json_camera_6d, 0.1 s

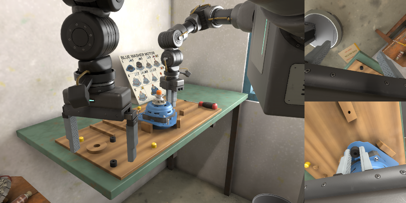R 87 11 1048, 1 95 32, 63 24 -74, 21. L -95 91 435, 1 95 32, -96 -8 27, 110. Base. Camera 430, -1 -95 -32
{"right": {"position": [0.087, 0.011, 1.048], "rotation": [0.779, -0.204, 0.592, 0.627, 0.245, -0.740], "gripper": 0.021}, "left": {"position": [-0.095, 0.091, 0.435], "rotation": [-0.279, 0.312, -0.908, -0.960, -0.080, 0.268], "gripper": 0.110}, "base": [0.000, 0.000, 0.000]}

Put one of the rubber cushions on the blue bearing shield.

{"right": {"position": [0.087, 0.017, 1.051], "rotation": [0.779, -0.205, 0.592, 0.627, 0.245, -0.740], "gripper": 0.013}, "left": {"position": [-0.095, 0.091, 0.435], "rotation": [-0.279, 0.312, -0.908, -0.960, -0.080, 0.268], "gripper": 0.110}, "base": [0.000, 0.000, 0.000]}
